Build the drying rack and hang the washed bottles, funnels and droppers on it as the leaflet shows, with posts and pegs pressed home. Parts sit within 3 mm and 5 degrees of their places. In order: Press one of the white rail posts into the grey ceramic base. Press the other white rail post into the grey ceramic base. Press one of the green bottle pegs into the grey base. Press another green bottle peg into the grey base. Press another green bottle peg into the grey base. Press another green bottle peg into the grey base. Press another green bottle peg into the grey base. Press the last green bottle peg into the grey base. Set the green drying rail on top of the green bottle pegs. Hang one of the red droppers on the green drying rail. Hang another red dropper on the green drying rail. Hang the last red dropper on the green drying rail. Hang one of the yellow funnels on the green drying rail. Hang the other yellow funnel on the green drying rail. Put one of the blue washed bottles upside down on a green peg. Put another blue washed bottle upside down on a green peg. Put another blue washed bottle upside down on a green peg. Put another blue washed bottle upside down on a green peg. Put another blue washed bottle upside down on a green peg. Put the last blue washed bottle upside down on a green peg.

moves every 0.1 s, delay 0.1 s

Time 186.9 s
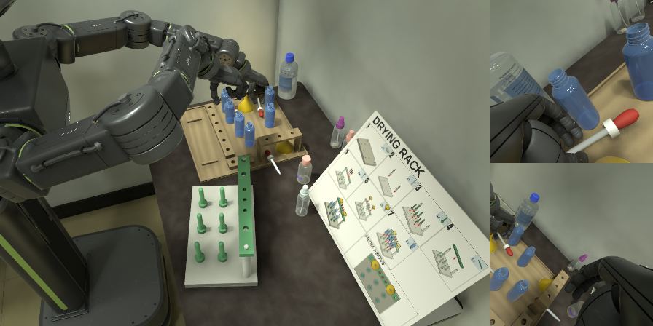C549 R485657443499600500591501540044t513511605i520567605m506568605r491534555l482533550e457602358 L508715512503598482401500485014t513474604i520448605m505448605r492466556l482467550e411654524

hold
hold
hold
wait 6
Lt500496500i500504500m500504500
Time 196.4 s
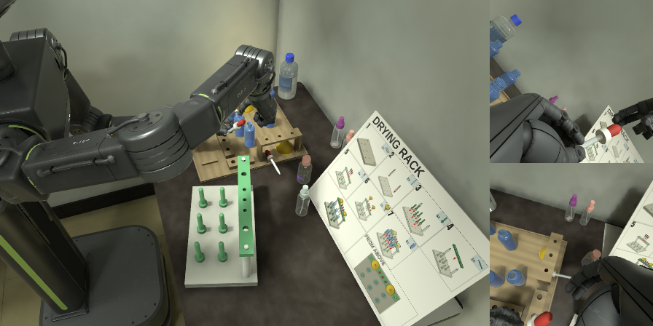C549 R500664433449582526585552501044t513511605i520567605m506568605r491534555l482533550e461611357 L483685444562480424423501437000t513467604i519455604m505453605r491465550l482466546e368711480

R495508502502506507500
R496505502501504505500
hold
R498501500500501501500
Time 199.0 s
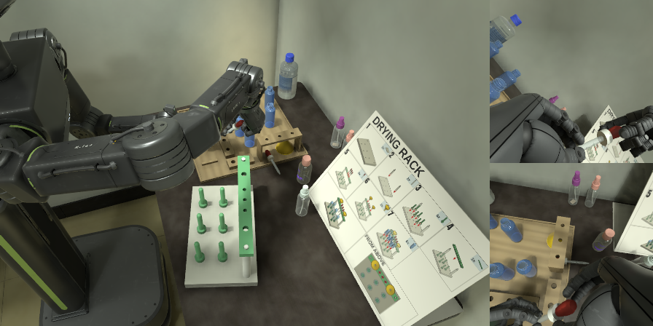C549 R493673436447578534582558495027t513520604i520559605m505560604r492534555l482533550e461614355 L483685444562480424423501437001t512468604i519455604m505454605r491465550l482466546e368711480

hold
Rt500499500
Rt500504500i500496500m500495500
hold
Rt500504500i500496500m500494499 Lt500497500
Rt500503500i500496500m500495500
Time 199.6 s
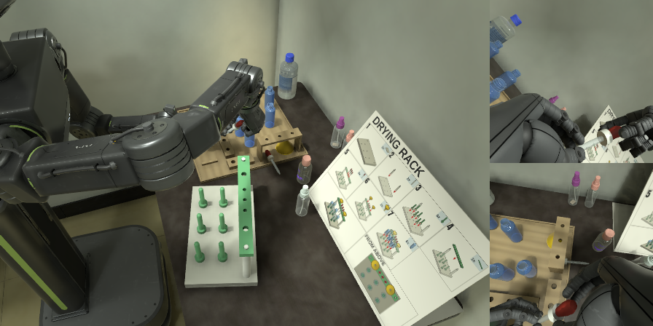C549 R493673436447578534582558495024t513521604i520558605m505557605r492534556l482533550e461614355 L483685444562480424423501437001t512468604i519455604m505454605r491465550l482466546e368711480

Rt500503500i500496500m500495500
Rt500503500i500496500m500495500
Rt500503500i500496500m500495500
Rt500504500i500496500m500495500
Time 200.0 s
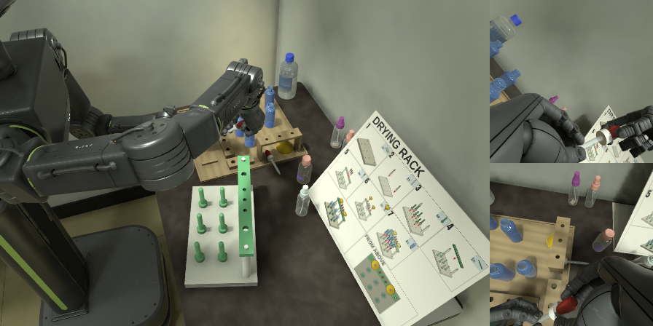C549 R493673436447578534582558495015t513525604i520553605m505551605r492534556l482533550e461614355 L483685444562480424423501437001t513468604i519455604m505454605r491465550l482466546e368711480

Rt500504500i500496500m500495500
Rt500504500i500496500m500495500
Rt500502499i500499499m500499499
Rt500506498i499498499m500498498r500500498l500500499
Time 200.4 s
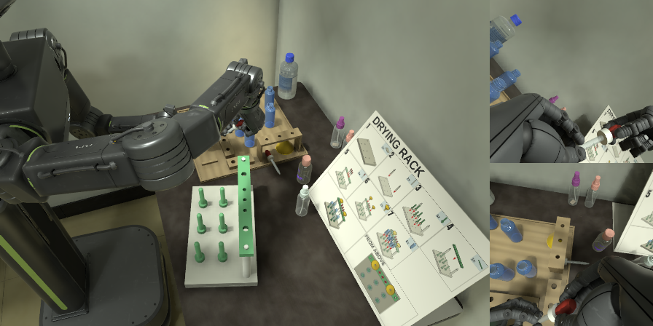C549 R493673436447578534582558495008t513527605i520550606m506545606r492534556l482533550e461614355 L483685444562480424423501437001t513468605i519455604m505454605r491465550l482466546e368711480

Rt501511496i499496498m499497497l500500498
Rt501510497r500500497l501500498
Ri499494498m500497499l501500498
Ri499493498r500500498l501500498
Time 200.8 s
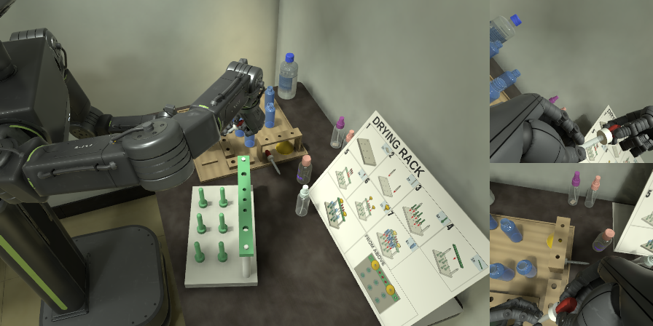C549 R493673436447578534582558495005t513530604i520551605m505544604r492534554l482533549e461614355 L483685444562480424423502437001t513468605i519455604m505454605r491465550l482466546e368711480

Rr500500498l500500498
Rr500500498l500500498
hold
Ri499493498r500500498l500500498
Rt501506498i499494498
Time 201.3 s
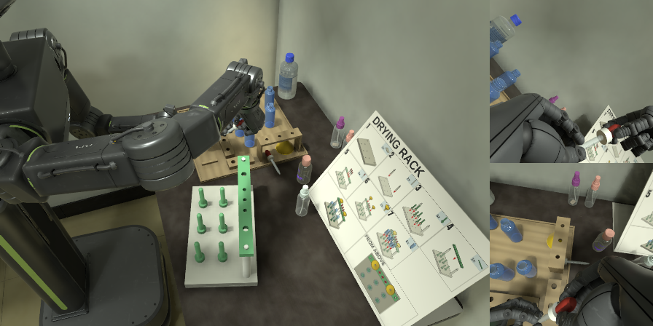C549 R493673436447578534582558495005t513530604i520550605m505544604r492534551l482533546e461614355 L483685444562480424423501437001t513468605i519455604m505454605r491465550l482466546e368711480

Rt500502500i500498500m500499500r500501500l501500500
Rt500499500i500501500m500501500r500500501l500500501
Rt500499500i500502500m500502500
Rt500499500i499502500m500503500
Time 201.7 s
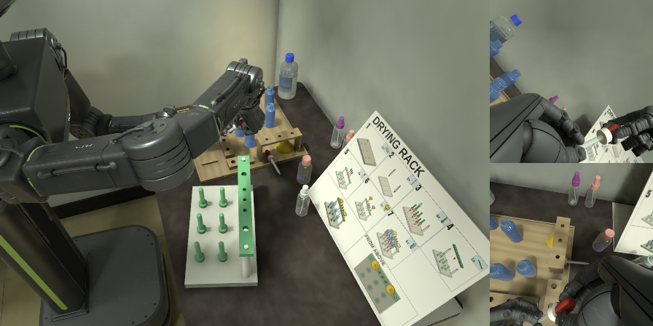C549 R493673436447578534582558495006t513529604i521551606m506544604r492534550l483533545e461614355 L483685444562480424423501437001t513468605i519455604m505454605r491465550l482466546e368711480

Rt500498500i500502500m500503500
Rt500497500i500503500m500503500
Rt500498500
Ri500501500m500506501r500500502l500500501
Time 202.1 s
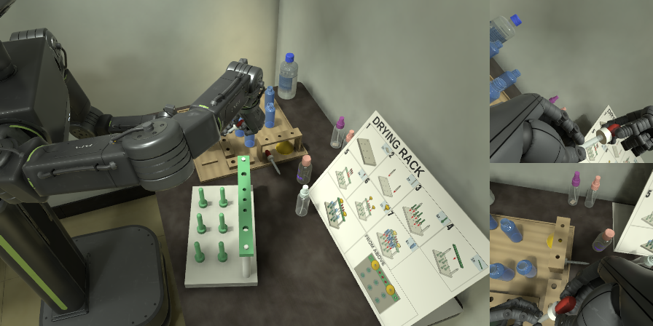C549 R493673436447578534582558495012t513527604i520554606m505547604r492534550l482533545e461614355 L483685444562480424423501437001t513468605i519455604m505454605r491465550l482466546e368711480

Rt500499500m500506501r500501503l500500503
Rr500500503
R499499501t500498500m500502500l500500503
R500499503m500501500r500500502
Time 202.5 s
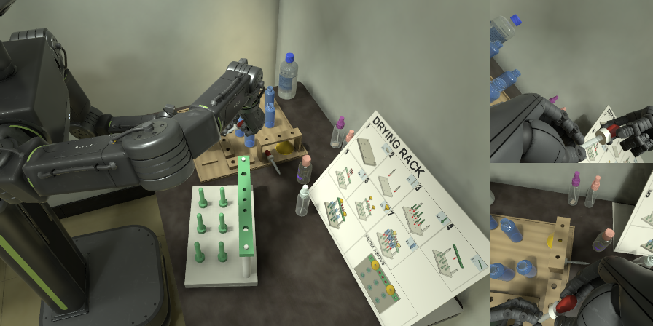C549 R493673436447578534582558495017t513525604i520555606m506553605r492534553l482533548e461614355 L483685444562480424423501437001t513468605i519455604m505454605r491465550l482466546e368711480

hold
R499499502
hold
Lt498497499
